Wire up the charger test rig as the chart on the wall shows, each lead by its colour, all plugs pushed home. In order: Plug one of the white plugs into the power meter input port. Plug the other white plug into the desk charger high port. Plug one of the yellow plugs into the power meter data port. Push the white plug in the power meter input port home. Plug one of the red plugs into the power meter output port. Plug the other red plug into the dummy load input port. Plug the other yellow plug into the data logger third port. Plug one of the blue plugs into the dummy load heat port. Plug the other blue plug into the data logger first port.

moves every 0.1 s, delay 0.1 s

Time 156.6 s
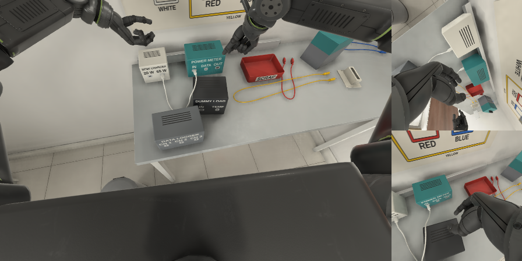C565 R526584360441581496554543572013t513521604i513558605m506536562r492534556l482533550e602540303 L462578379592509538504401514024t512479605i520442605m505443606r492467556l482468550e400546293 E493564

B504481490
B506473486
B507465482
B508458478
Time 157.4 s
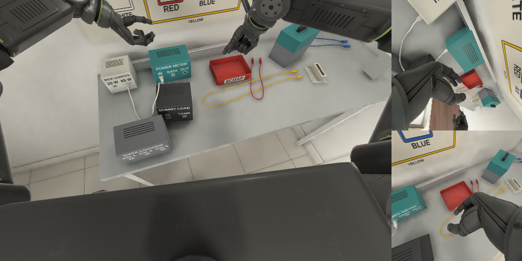C564 R526584360442581496554543572013t513521604i513558605m506536562r492534556l482533550e607540303 L462578379592509538504401514024t512479605i520442605m505443606r492467556l482468550e405546295 E493564

B513434465
B513431464
B513430464
B513430463
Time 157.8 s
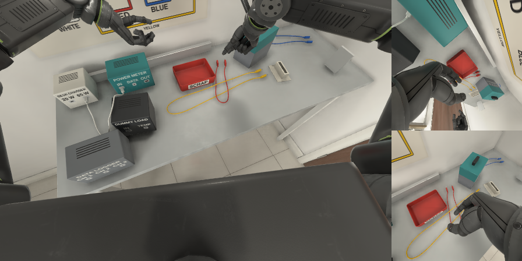C565 R526584360441581496554543572013t513521604i513558605m506536562r492534556l482533550e602540303 L462578379592509538504401514024t512479605i520442605m505443606r492467556l482468550e400546292 E493564

B513430463
B512432464
B512435466
B512438468
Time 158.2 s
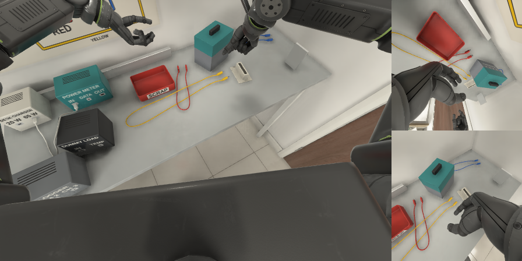C565 R526584360441581496554543572013t513521604i513558605m506536562r492534556l482533550e602540303 L462578379592509538504401514024t512479605i520442605m505443606r492467556l482468550e400546292 E493564

R498499498500500500500 B511442470
R498499499 B510448472
B509454475
B508461479
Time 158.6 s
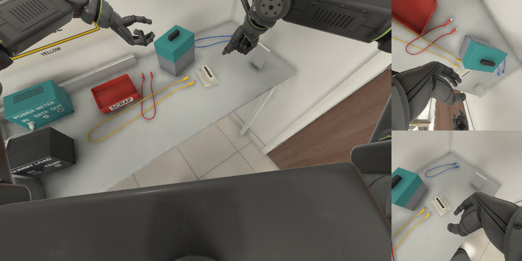C565 R526584360441581495554544572013t513521604i513558605m506536562r492534556l482533550e604540303 L461578379592510538505401514024t512479605i520442605m505443606r492467556l482468550e402546294 E493564

B507468483
B505475487
B503483492
B502492496
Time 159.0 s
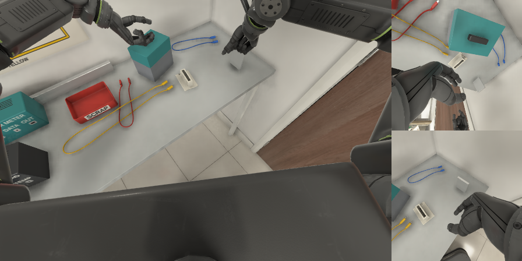C565 R525584360441581495554544572013t513521604i513558605m506536562r492534556l482533550e601540303 L461578379592510538505401514024t512479605i520442605m505443606r492467556l482468550e399546292 E493564

hold
hold
hold
hold
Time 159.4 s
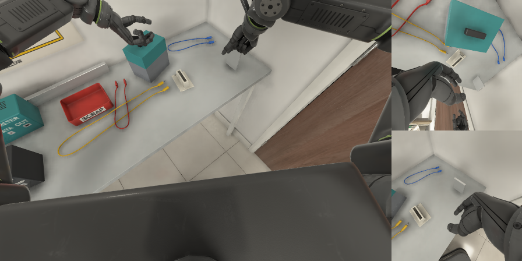C565 R526584360441581496554543572013t513521604i513558605m506536562r492534556l482533550e602540303 L461578379592509538504401514024t512479605i520442605m505443606r492467556l482468550e400546293 E493564

hold
hold
hold
hold
